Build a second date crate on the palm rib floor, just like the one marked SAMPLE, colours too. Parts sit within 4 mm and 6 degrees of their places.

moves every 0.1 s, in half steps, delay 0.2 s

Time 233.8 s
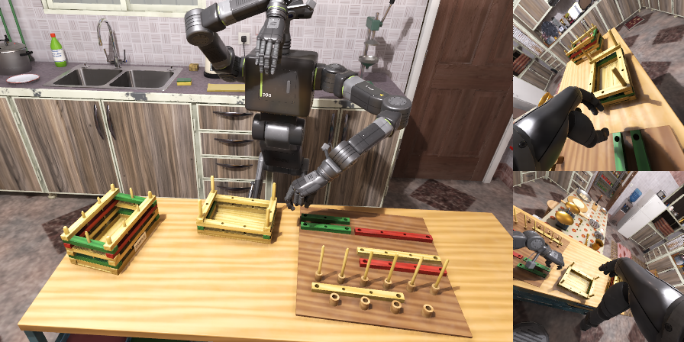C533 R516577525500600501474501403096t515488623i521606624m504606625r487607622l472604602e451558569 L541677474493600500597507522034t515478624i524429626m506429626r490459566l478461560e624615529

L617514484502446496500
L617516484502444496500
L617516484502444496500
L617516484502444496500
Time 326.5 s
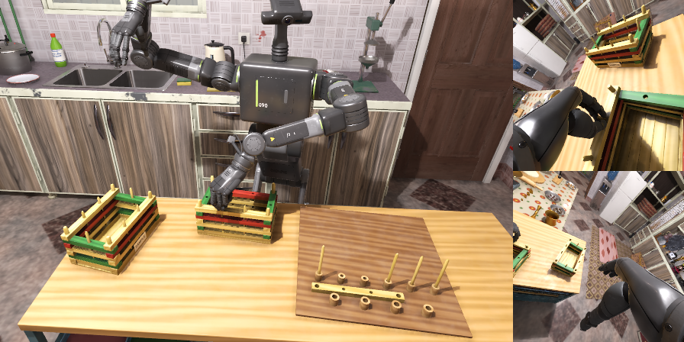C533 R401577541501600500461501408096t515488623i521606624m504606625r487607622l472604602e390590606 L476670465498600500582502557001t515462625i524445625m506447625r490460564l479460558e573601489

Lt500505500i500495500m500494500
Lt500510500i500491500m500489500r500500501l500500501
Lt500508500i500492500
Lr500500502
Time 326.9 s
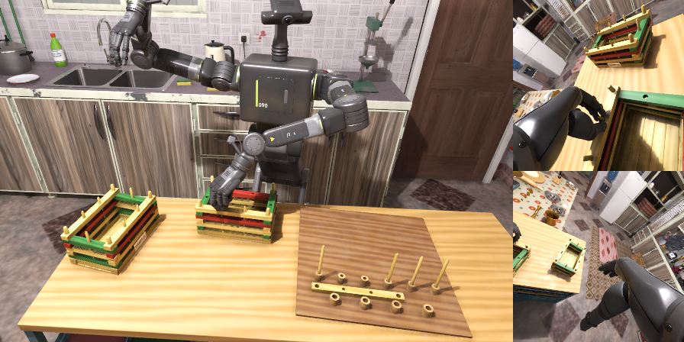C533 R401577541501600500461501408096t515488623i521606624m504606625r487607622l472604602e390590606 L476670465498600500582501557008t515465625i524441625m506443625r490460564l479460558e573601489

Ll500501501
hold
L502496501
L502480501
L502462501l501500500e503474503
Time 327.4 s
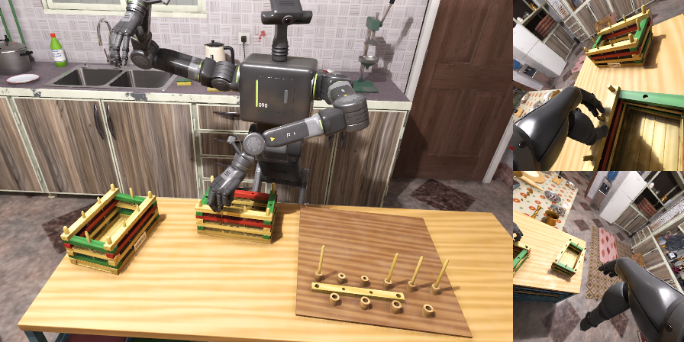C533 R401577541501600500461501408096t515488623i521606624m504606625r487607622l472604602e390590606 L476670465498600500582501557025t515473625i524433625m506433625r490460566l478461559e573601489

L502444501
L502440501
L503458503
hold
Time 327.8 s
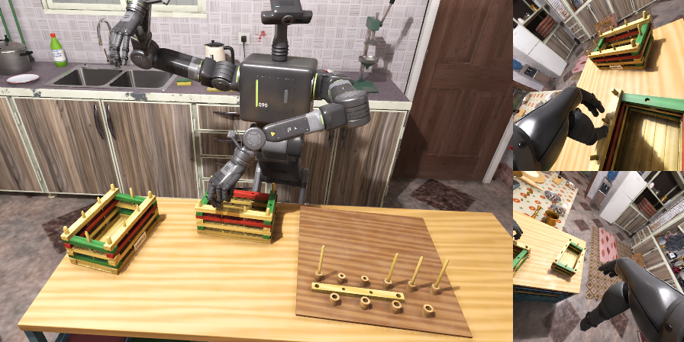C533 R401577541501600500461501408096t515488623i521606624m504606625r487607622l472604602e390589607 L476664464498600500582502557025t515473625i524433625m506433625r490460566l479461560e573597490

hold
L503498499
hold
L515498491500498500500t500504500i500495500m500495500
